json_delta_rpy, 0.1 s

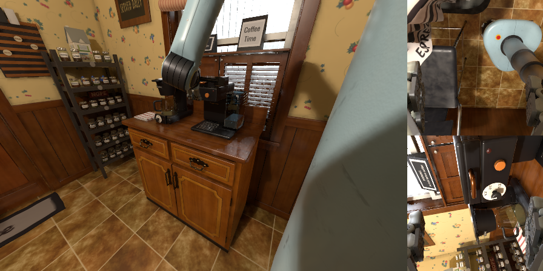R 437 -557 299, 38 -91 -16, 0 17 -98, 104. L 266 331 346, 0 0 -100, 0 -100 0, 104. Camera 120 -78 345, 46 -77 -44, -86 -52 0

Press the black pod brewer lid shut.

{"right": {"position": {"x": -1.5, "y": 2.2, "z": 0.5}}}
